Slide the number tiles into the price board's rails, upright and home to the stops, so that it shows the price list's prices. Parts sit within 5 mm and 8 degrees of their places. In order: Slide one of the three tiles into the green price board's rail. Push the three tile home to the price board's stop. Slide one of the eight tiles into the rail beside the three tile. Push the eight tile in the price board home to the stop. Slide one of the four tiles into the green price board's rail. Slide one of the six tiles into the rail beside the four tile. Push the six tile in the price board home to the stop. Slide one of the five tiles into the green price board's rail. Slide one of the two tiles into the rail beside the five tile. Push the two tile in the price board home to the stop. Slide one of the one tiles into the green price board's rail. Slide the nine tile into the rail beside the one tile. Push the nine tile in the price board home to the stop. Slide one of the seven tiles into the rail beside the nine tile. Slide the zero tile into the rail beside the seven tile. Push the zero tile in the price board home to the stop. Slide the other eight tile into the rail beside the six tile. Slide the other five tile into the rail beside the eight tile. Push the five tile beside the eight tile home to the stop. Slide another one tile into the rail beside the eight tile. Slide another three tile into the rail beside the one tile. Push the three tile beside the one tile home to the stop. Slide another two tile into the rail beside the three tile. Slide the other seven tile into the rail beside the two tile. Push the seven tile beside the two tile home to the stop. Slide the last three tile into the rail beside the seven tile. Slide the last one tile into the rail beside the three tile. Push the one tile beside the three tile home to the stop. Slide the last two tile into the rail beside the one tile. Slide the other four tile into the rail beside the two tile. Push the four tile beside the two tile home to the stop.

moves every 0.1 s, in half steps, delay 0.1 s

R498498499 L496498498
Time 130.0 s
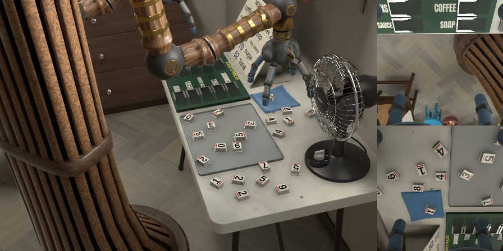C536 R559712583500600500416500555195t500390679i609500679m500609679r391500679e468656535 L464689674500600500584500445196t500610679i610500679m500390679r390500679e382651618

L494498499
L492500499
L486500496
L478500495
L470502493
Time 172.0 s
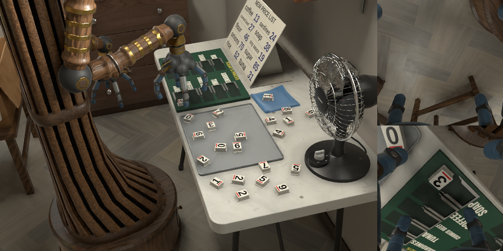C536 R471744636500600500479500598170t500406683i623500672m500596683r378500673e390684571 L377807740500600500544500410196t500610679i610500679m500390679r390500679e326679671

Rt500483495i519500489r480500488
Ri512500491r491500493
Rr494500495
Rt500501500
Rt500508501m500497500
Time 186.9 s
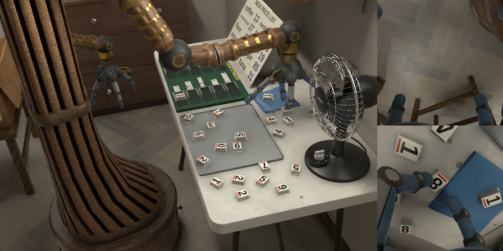C536 R572751615499600500491500600037t500471679i646500657m500528679r355500658e473678586 L378807740500600500544500410196t500610679i610500679m500390679r390500679e326679671

R503508497
hold
hold
hold
hold
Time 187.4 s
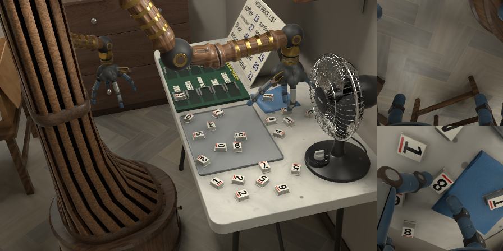C536 R573752615499600500492500600037t500471679i646500657m500528679r355500658e473678586 L378807740500600500544500410196t500610679i610500679m500390679r390500679e326679671

hold
R497498501
hold
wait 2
R498498499501504498500t500497500m500504500
R498498499501508498500
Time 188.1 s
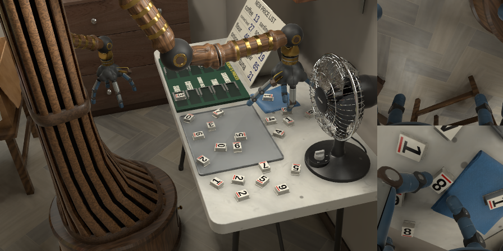C536 R573752615500600500493500600038t500471679i646500657m500529679r355500658e473678586 L378807740500600500544500410196t500610679i610500679m500390679r390500679e326679671

R498498499500512500500t500497500
R498498499500518500500
R498498499500524500500
R498498499500530500500
R500498500500534500500
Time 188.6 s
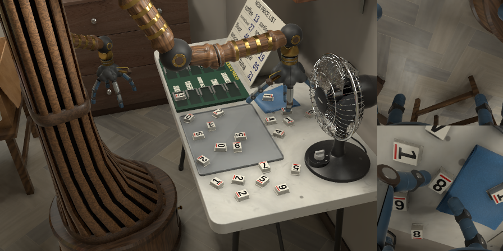C536 R573752615500600500513500599045t500468679i646500657m500532679r355500658e472678587 L378807740500600500544500410196t500610679i610500679m500390679r390500679e326679671

R500500500500534500500
R498500499500534500500
R498498499500536500500
R498498499500536500500
R498498499500534500500
